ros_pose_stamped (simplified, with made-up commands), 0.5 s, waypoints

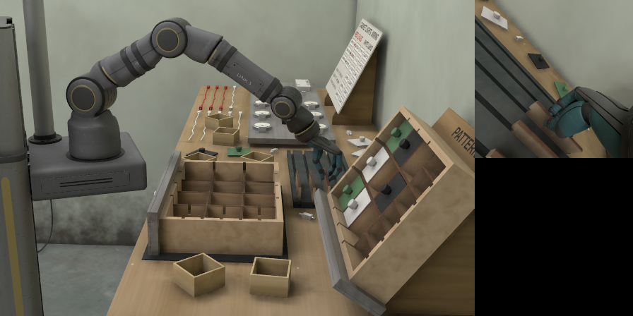R 593 -270 50, 0 0 -100, 94 -35 0, 0, tips 13 32 103, 18 44 105, 3 45 105. Base. Camera -85 -1601 593, 30 90 -32, 95 -31 1
pose: {position: {x: 0.5926, y: -0.2696, z: 0.0497}, orientation: {x: -0.821, y: -0.570, z: -0.001, w: 0.002}}
gripper: {position: 0.0000}
thumb: {thumb_x: 0.0130, thumb_y: 0.0324, thumb_z: 0.1030}
index: {index_x: 0.0180, index_y: 0.0441, index_z: 0.1053}
middle: {middle_x: 0.0027, middle_y: 0.0448, middle_z: 0.1049}
base: {forward: 0.0000, left: 0.0000, turn_left: 0.000}

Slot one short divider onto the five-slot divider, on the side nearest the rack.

pose: {position: {x: 0.5835, y: -0.2754, z: 0.1210}, orientation: {x: -0.822, y: -0.570, z: 0.000, w: 0.003}}
thumb: {thumb_x: 0.0190, thumb_y: 0.0677, thumb_z: 0.0809}
index: {index_x: 0.0150, index_y: 0.0163, index_z: 0.0874}
middle: {middle_x: 0.0045, middle_y: 0.0313, middle_z: 0.0974}
